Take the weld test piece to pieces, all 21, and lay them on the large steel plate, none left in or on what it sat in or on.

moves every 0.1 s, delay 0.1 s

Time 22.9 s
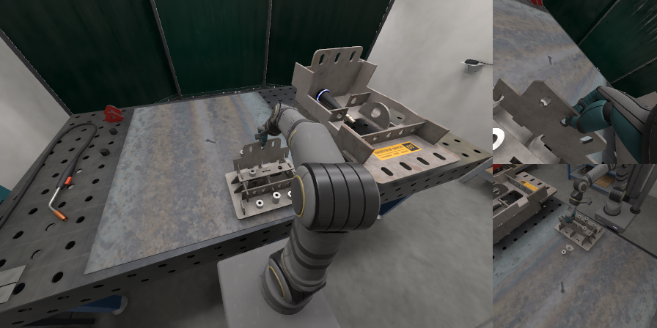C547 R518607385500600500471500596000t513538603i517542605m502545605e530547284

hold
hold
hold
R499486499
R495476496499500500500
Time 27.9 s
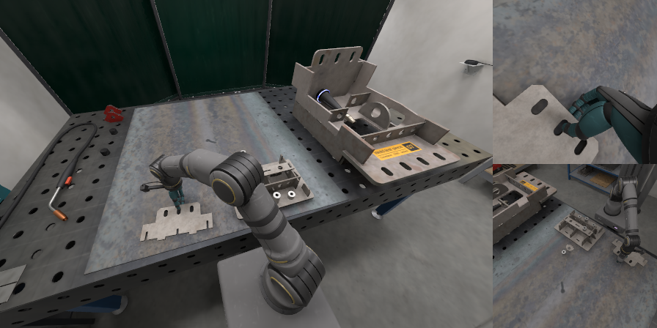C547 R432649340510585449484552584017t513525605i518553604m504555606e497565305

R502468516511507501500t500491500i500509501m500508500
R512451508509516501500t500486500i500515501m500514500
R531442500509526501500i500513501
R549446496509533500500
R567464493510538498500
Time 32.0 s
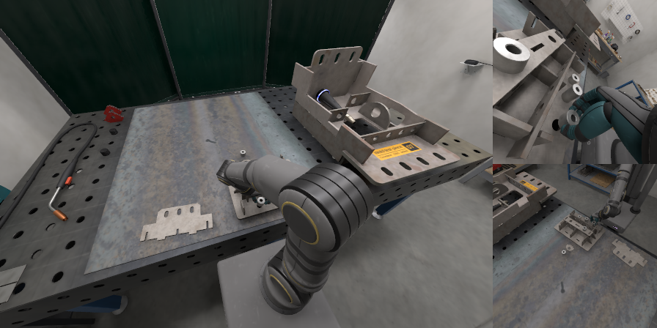C547 R515640337500600500600500505024t513521604i518558605m503558605e526547281

R498484500500499500500
R493469499500497500500
R474456497500495500500
R453457495500492500500
R433471492499491500500
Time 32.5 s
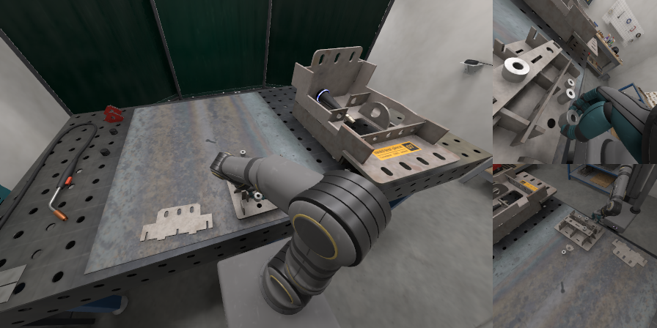C547 R510629337500600500600500509024t513521604i518558605m503558605e528546277

R424492488499490500500
R429523488499490500500
R442547490500490500500
R464561494500491500500
R481560498500493501500
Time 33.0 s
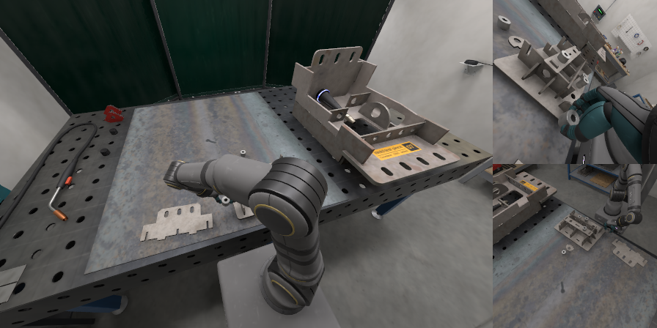C547 R480634332501600500597499524024t513521604i518558605m503558605e516549285

R494546500500495501500e478510510
R500530500t500507498i499496499
R502514500t500502500i500498500m500499500
R502505500t500499500i500501500m500501500
Rt500499500m500502500
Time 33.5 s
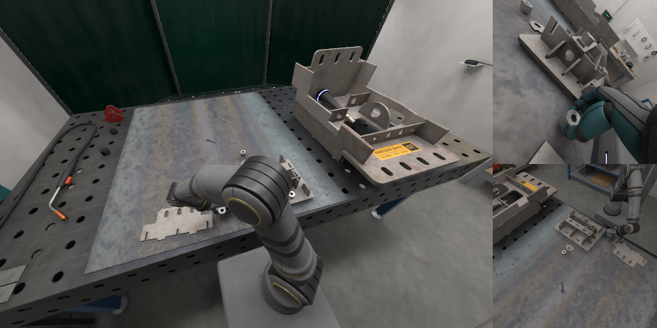C547 R477649331500600500596500529025t513520604i518558605m503558605e506553290

Rt500498500i500502500m500503500
Rt500498500i500503500m500503500
Rt500493500i500506500m500506500
Rt500491500i500508500m500507500
Rt500493500m500506500
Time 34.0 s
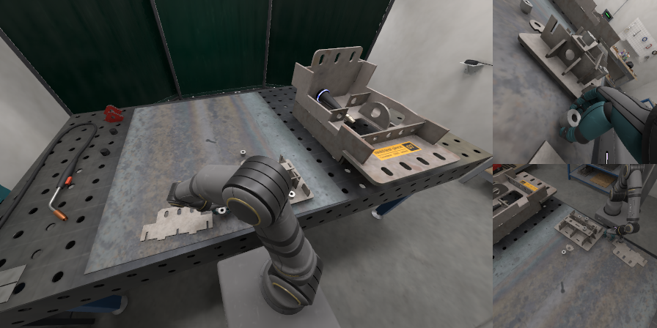C547 R478650331500600500596500529036t513515605i518563605m503563605e506553290

hold
hold
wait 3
R501488501
R503474502t500504500i500497501m500498501
R511459503498500500500t500510500i500491501m500492501
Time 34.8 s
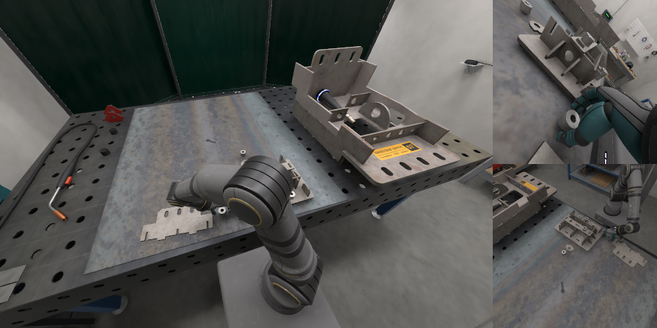C547 R478646331500600500596500529045t513511605i518568605m503568605e508552289

R522454504497500499500t500512500i500488500m500488500
R538464505496500499500t500504499i500498499m500498499
R550481506497501499500t501508499i499496499m500497499
R547499505497501499500t500503500i500497500m500497500
R534509504t500501500i500498500m500498500
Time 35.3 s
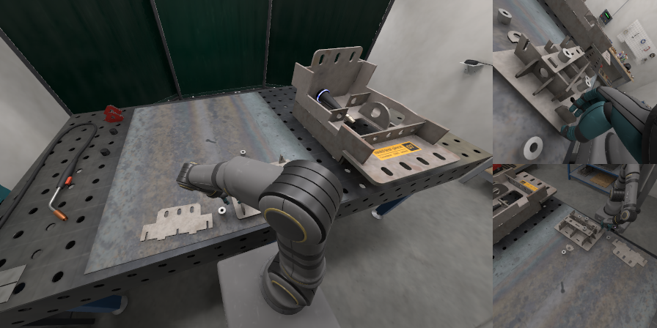C547 R492633333500600496596501529025t513522604i518559605m503560605e519548283

R517510503t500504499i500496499m500497499
R507506502t500499500i500501500m501500500
Rt500503500i500498500m500499500
Rt500506499i500496500m500498500
Rt500499500i500500501m500499500
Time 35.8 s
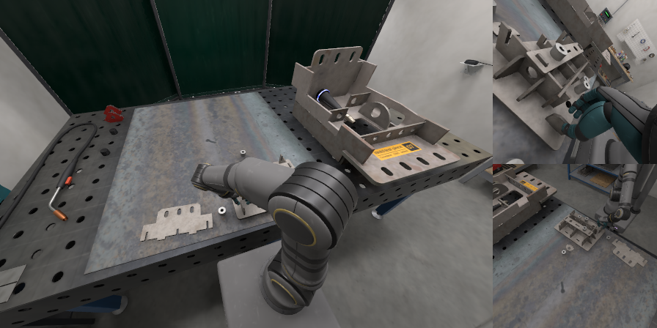C547 R498636334501600495596501529020t513524604i518556605m504557605e523547281

R500501500t500501500i499500500
R500511500t500496501i500502500
R501520500499499500500t500500501i500497500m500498501
R501519500t500503500i500496500m500496500
Rt500504500i500496500m500495500
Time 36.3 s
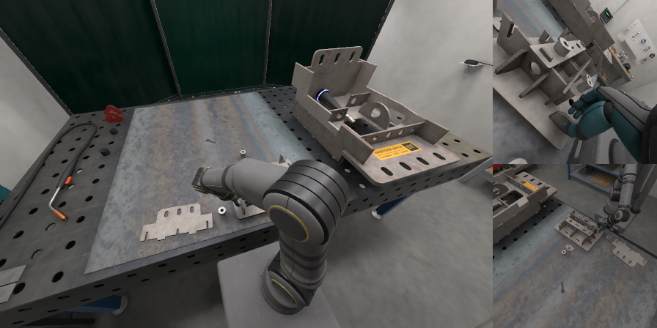C547 R498640333501600494596500529018t513525604i518554605m504555605e521548283

Rt500504500i500495500m500495500
Rt500504500i500496500m500495500
Rt500504500i500495500m500495500
Rt500504500i500495500m500495500
Rt500504500i500495500m500495500
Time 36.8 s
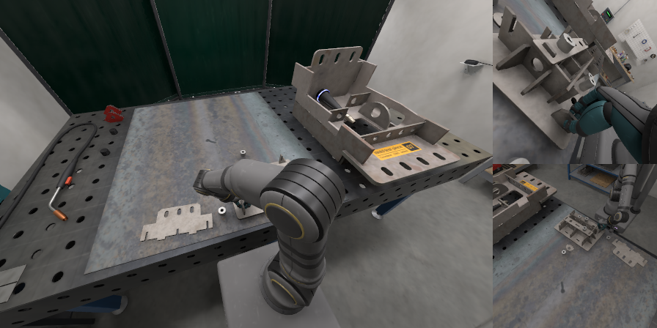C547 R498642333501600494596501529005t513530604i517547605m504548605e520548284

R500499501t500501500i500499500m500499500
R500496501t500506498i500496498m500499499
R501492501t501512496i500494497m500498498
R501485500t501514494i499492496m500496497
R501481500
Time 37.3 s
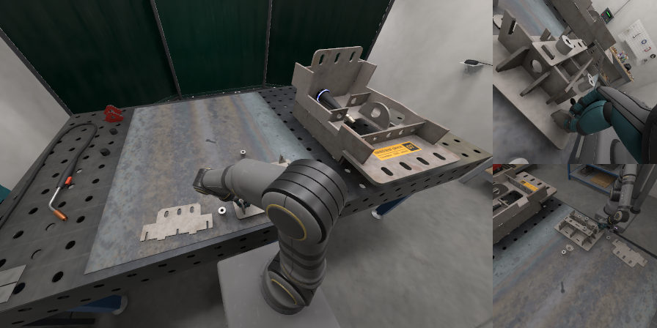C547 R498640333501600494596501529002t513532605i518546605m504547605e521548283

R501484500t501513495i499491497m500494498
Rm500495498
hold
hold
hold
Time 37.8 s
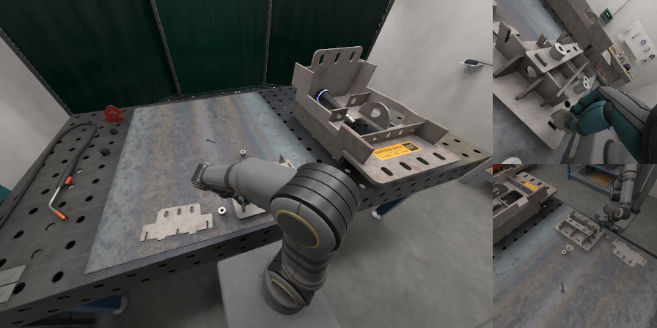C547 R498635333501600494596501529002t513532604i517546606m503546605e523547281

hold
hold
R500500502
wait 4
R501485502500496501500
R500470506499492503500
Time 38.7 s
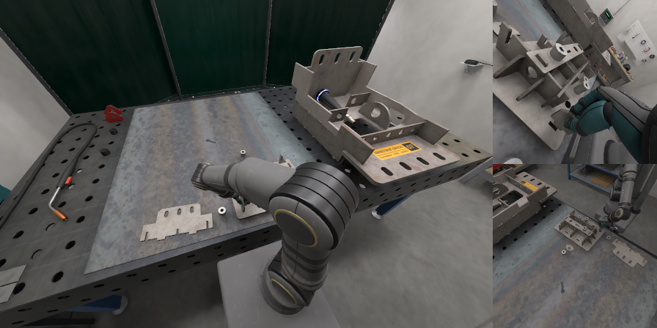C547 R498636334501600494596501529002t513532604i517546606m503546605e523547281

R497455518498484506500
R494452534496478508500
R489462554495472509500
R486477568493469509500
R481491577492467509500
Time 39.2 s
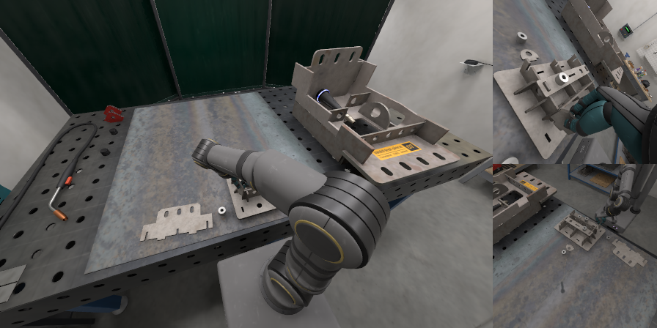C547 R495618347493599488582512556001t513532604i517546606m503546605e526547280

R479497580492466509500
R477501581491465509500
R478506579490465508500
R480524572490466506500
R484543561490468505500i500490496
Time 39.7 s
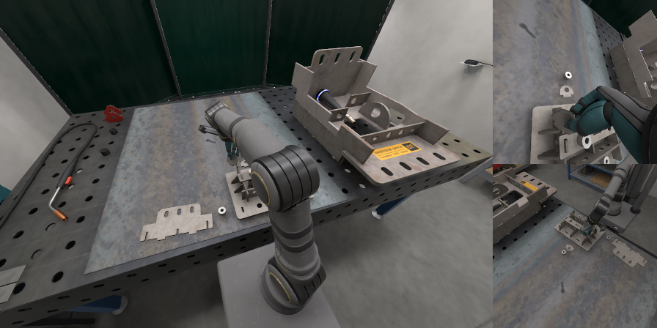C547 R485617381493595468541532586001t513532604i517546606m503546605e513557305

R488560542490471504500
R493565526491474503500
R497557512493481502500
R499543506496488502500
R500530507498494501500
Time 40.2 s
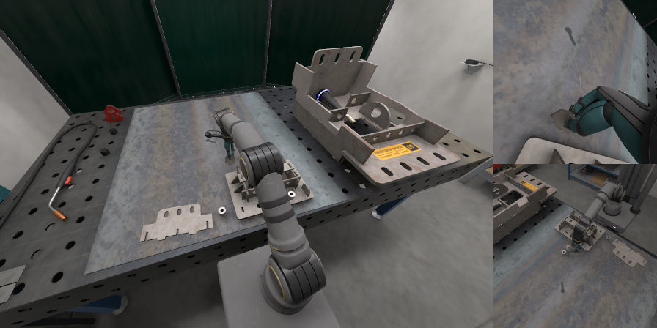C547 R482639395505589455505545589001t513532604i519545606m503546605e510571321

R501522511t501510497i498493497m501496498
R501517508t500503499i499498499m500499499
R501512502t500499500i500501500m500501500
R500508497i501501500
Rt500498500i501501500m500501500
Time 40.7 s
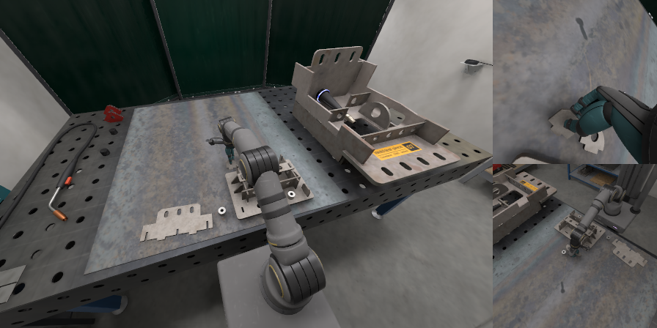C547 R482649398507588454500547589004t512531604i518547606m503548606e510577326

R500501499t501498500i500501500m500502500
Rt501495500i500506499m500506499
Rt501494500i500507499m500506499
Rt500495500i499506499m500504500
Rt500499500i499502500m500501500
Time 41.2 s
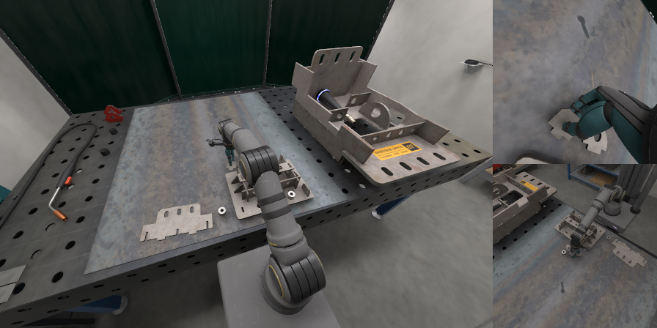C547 R482650397506588454500546589018t513524604i519554605m503554605e510577325

Ri499499500
hold
hold
R500499510504500500500
R500497518509500500500
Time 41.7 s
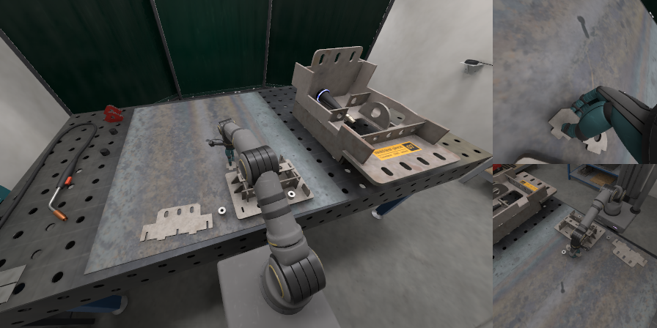C547 R482650398506588454500546589018t513524604i518554605m503555605e510577325

R500487519511500501500
R502473512511499501500t500499500i500501500m500501500
R505453501510498502500
R510439490509496503500
R521438477508495504500
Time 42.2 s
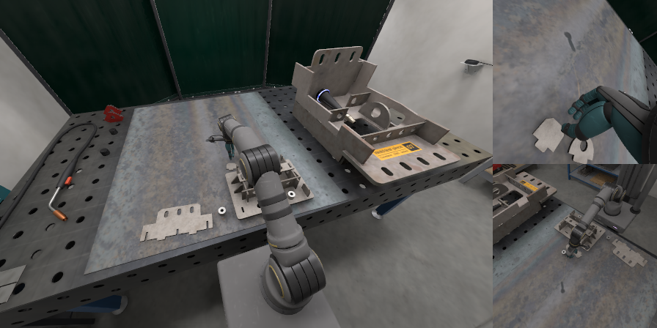C547 R482642404506594467499533594019t513524604i518555605m503555605e510573323

R532447466507494504500
R542466457508493505500
R548483450508493506500
R552495446508493506500
R554499444507493506500
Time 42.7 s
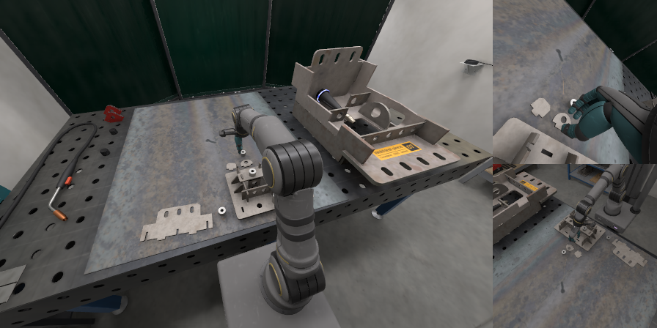C547 R496622389501598481488519597020t513523604i518555605m503556605e523552300

R554501444507493506500
R554502444507493506500
R552506446506493506500
R548512450505493505500
R535520463503494504500
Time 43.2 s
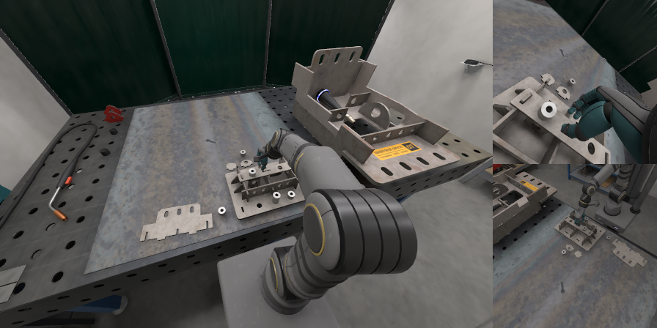C547 R519622365493599493476505597020t513523604i518555605m503556605e532547271

R522524478502496503500
R510519491
R505510497
hold
hold
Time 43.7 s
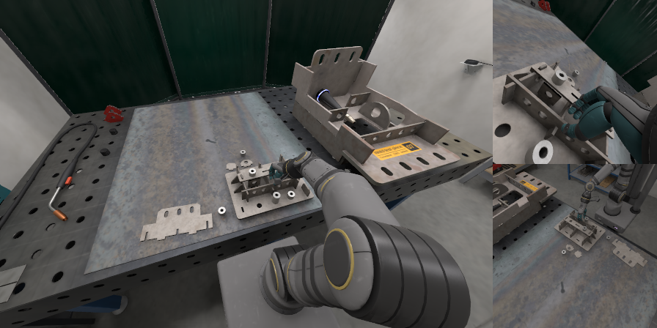C547 R529630354489599496471500596020t513523604i518555605m503556605e535548263

hold
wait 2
R500500502
R499501502
hold
hold
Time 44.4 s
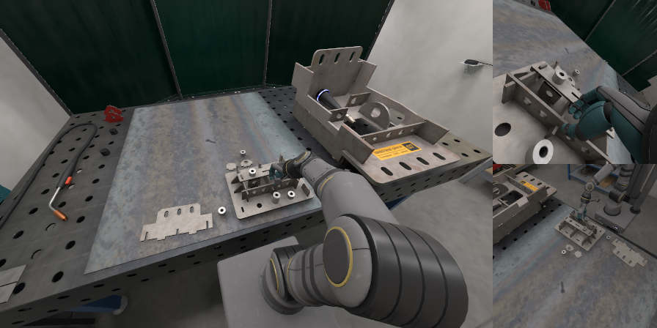C547 R529630354489599496471501596020t513523604i518555605m503556605e535547264

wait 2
R500502501
R499504501
R498506501
R498506501
R498506501
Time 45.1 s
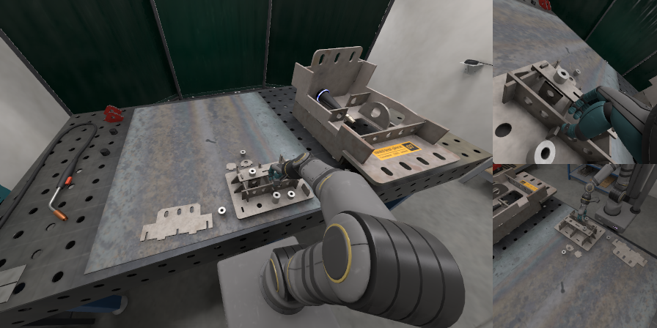C547 R528632355489599496471501596020t513523604i518555605m503556605e535547265

R499506501
R500507500
R500506500
R500506501
R500506501
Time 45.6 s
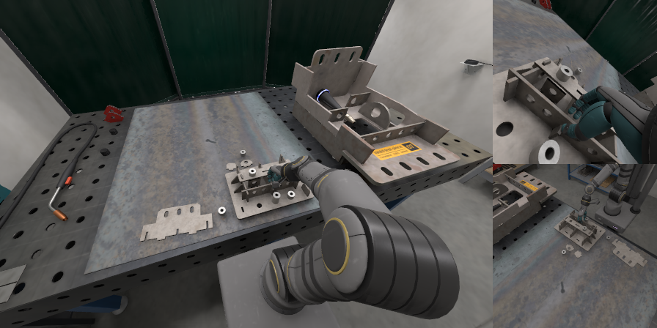C547 R528635354489599496471501596020t513523604i518555605m503556605e535547266

R500506501
R500506501
R500506501
R501507501
R500500501
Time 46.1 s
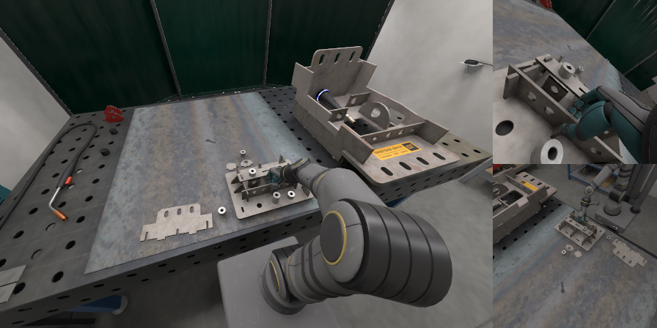C547 R528637355489599496471500596020t513523604i518555605m503555605e535547268

hold
hold
Rt499500500m501501500
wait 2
R501499501m500502500
R501498501t500502500i500498500m500499500
Rt500505500i500496500m500496500
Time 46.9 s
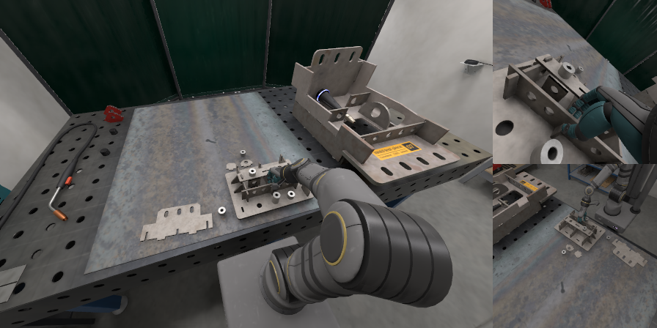C547 R528637355489599496471501596020t512523604i518555605m504555605e535547268

Ri500496500
Rt500504500i500495500m500496500
Rt500504500i500495500m500496500
Rt500504500i500495500m499496500
Rt500504500i500495500m499496500
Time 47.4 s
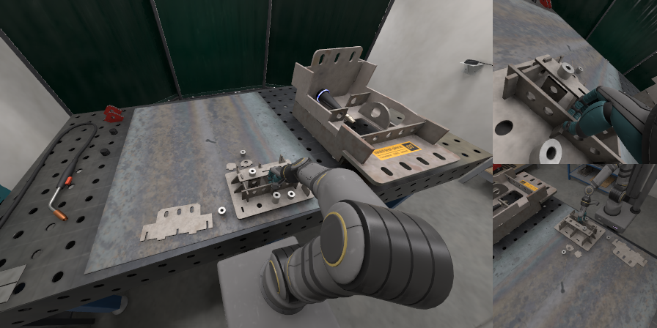C547 R528636355489599496471501596009t513528604i518549605m504550605e535547268

Rt500499500i500495500m500496500
Ri500495500m500495500
Ri500500499m500495500
Rt501511497i499495497m500499499
Rt502520493i499490495m501498497
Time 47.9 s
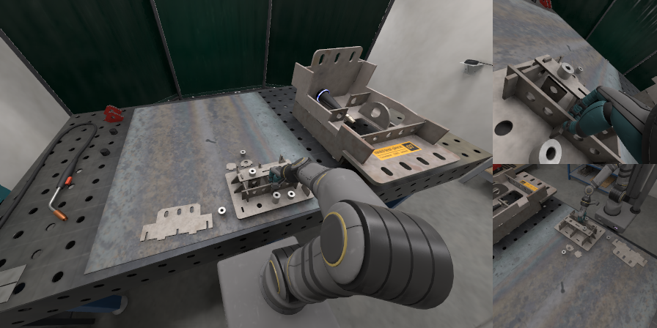C547 R528636355489599496471501596004t513528605i518545606m503545606e535547268

Rt503525489i499485493m501495496
Rt503523490
Rm500493497
hold
hold
R501497501
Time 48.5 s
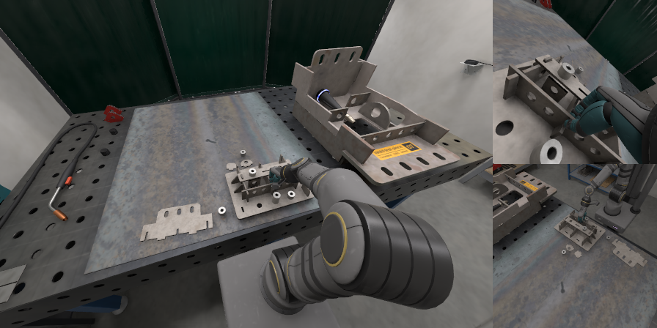C547 R528637355489599496471501596001t512531604i514544605m503545605e535547268

R501494501
R501488501
R501481501
R501471501
R501462501
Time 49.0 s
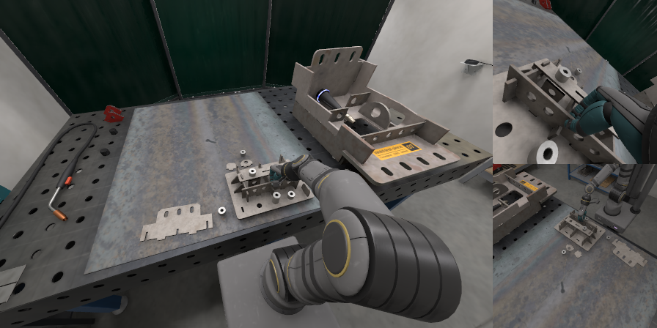C547 R528632355489599496471501596001t512531604i514544605m503545605e535547266

R501457501t502522490i502484493
R501459501
R501472500
Ri499486493
R500495501
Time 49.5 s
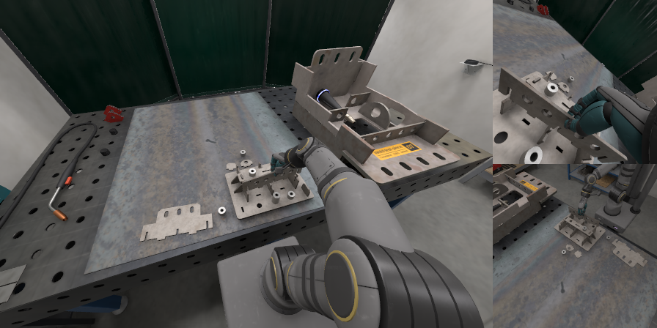C547 R528617355489599496471501596001t512531604i518543605m503546605e534549258

hold
R500498501
R500497500
R499488501
R494477501499500500500t504522490i498487494m501492495
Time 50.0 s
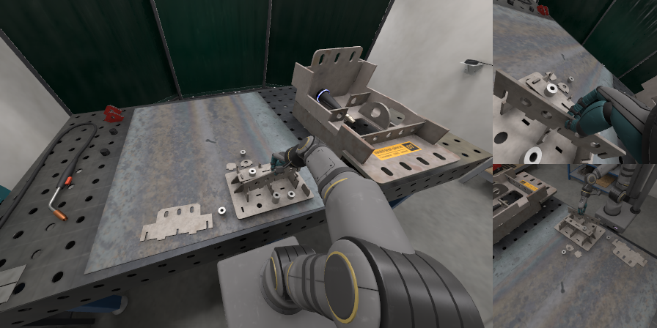C547 R528617355489599496471501596001t511531604i518543605m503546605e534549258

R481467502497501499500
R466465502495501499500
R450473502494501498500i496489495m500491495
R440484503493501498500
R434493503492502498500t506522491i495491496
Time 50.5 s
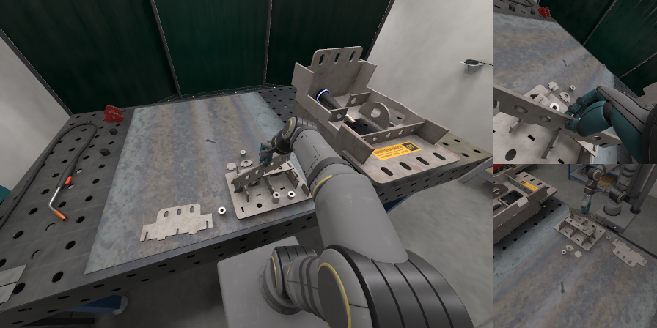C547 R515605355491599490472507596000t510532604i521542605m505547605e532549257

R432497503492502498500
R433498502492502498500t507522491i497488495
R433499502492502499500t507521491i499486494
R433499502492502499500
R432499502491502499500
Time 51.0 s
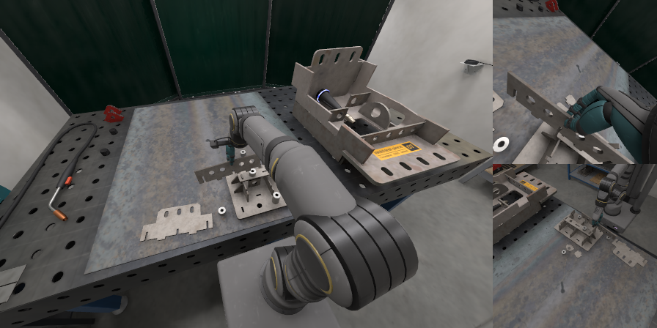C547 R485604355494597478475520595001t514532605i522544606m504545604e528547268

R433498502491502499500
R434499502491502499500t503523489i493489494
R438509501492502499500
R444522501492502499500
R456539502492502499500t506522490i500486493
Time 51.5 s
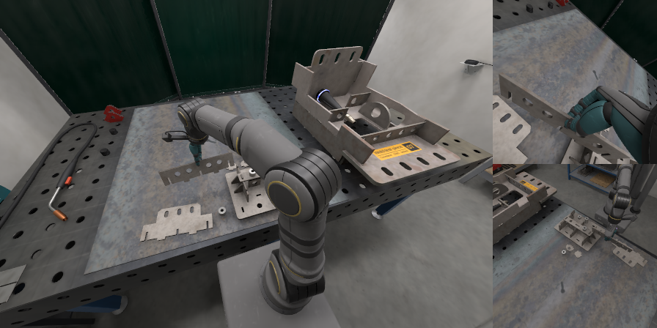C547 R455606355496594465479534592001t512532604i515545605m504546605e522549291

R468552503493502499500
R481560502493502499500t504521491i501483493m499494497
R490561501494502499500
R496553500496501499500
R499542502497501500500
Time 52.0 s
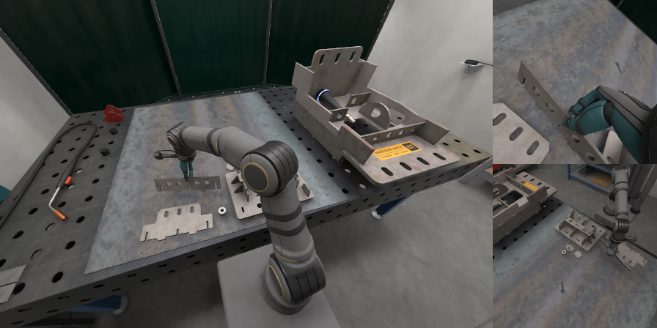C547 R443631355497589455483544588000t516532605i518545606m503544604e513558306

R499529506496500500500t501522490i498484492m501496498
R499521511494500499500
R498517515
R498518514497500499500t500516493i498488495m501496498
R498521509t500505498i499495498m500498499
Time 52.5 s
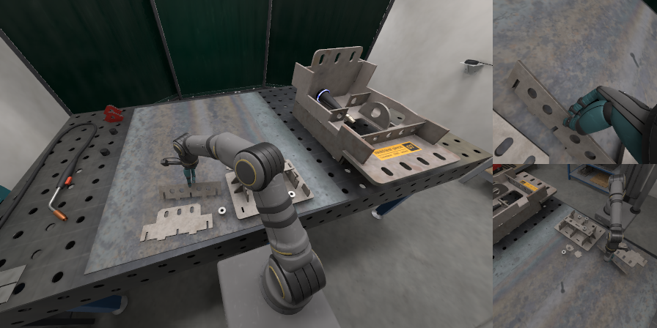C547 R442643359498586449483550585000t515533604i519546606m503545605e508565314

R499521504t500498501i500499500m500499499
R500514501t500497501i500499500m500499499
Rt500496501i500498499m500499499
Rt500497500i499498498m500499498
R502499500t499494500i499503498m500503498
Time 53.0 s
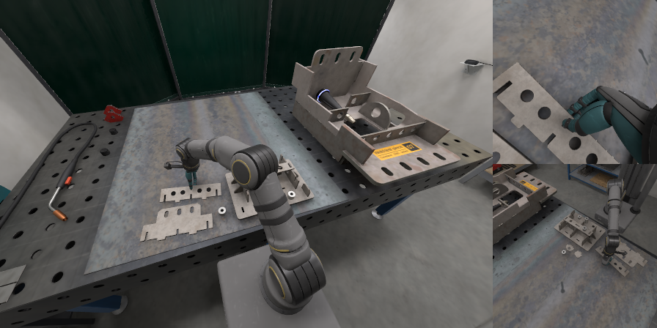C547 R441650361499585448484551584008t515530605i519551607m503549606e506569317

Rt498493500i499505498m500506499
Rt498494500i499505498m500506499
Rt498499499m501503499
Rt499501500i499500500m501500500
R500500502501500501500i500498501
R498498511505500502500e501502502
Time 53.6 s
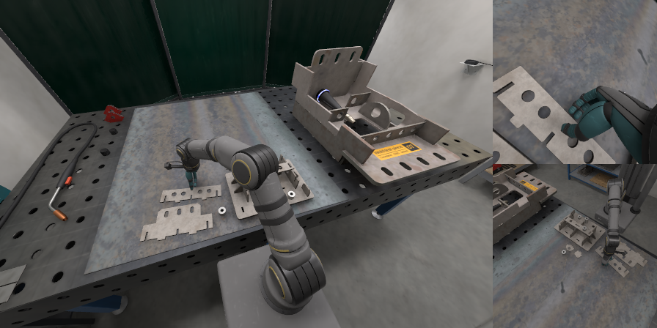C547 R441650361499586449484551585020t513524604i518556605m504555604e506568317

R496494520510500502500t500496500i500503501m500504501e500501501
R497479519512503502500t500490500i500510500m500510501
R500460512511506501500t500486500i500514500m500513501
R510440503511514500500m500510500
R522430499510521498500i500505500
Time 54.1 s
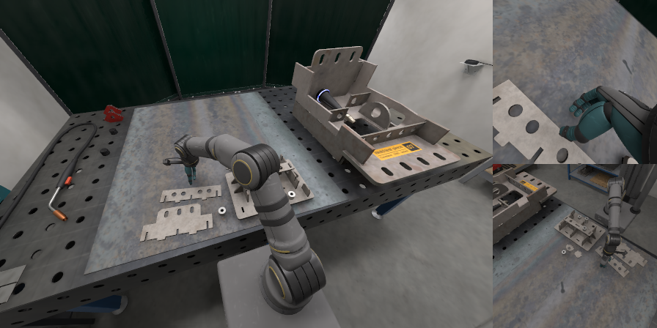C547 R440644367495591460485539591035t513516605i518563606m504564606e507566315

R541435496511526497500
R558449496510529496500
R573471495510531494500
R580488495510532493500
R584498495509532491500
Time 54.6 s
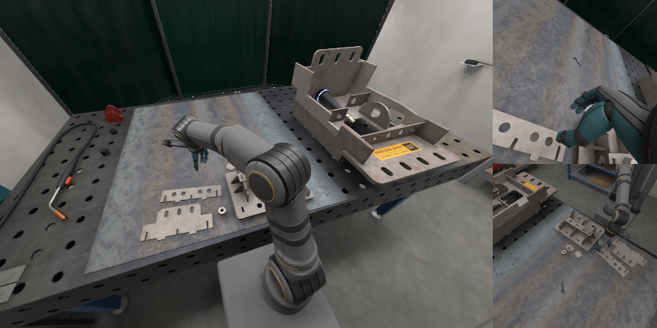C547 R458619367487597479523523595046t513510605i518568606m504569605e516552297

R584500496508532490500
R584502497507531490500
R579504497506528490500
R564510497504522492500
R546514498502516494500
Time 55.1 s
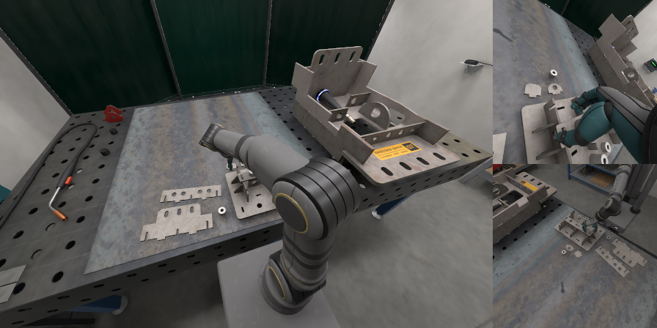C547 R495619366494600497566506575047t513510605i518568606m504569605e525547283

R526513500501509496500
hold
hold
hold
hold
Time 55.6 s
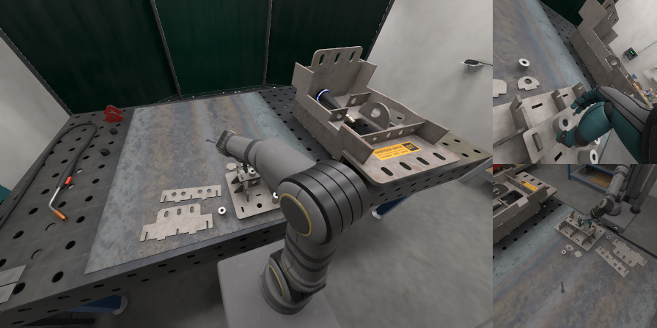C547 R507623365500600500576500565047t513510605i518568606m504569605e526547283

R503506501
R505513501
R506518501
R503517501
R501511501
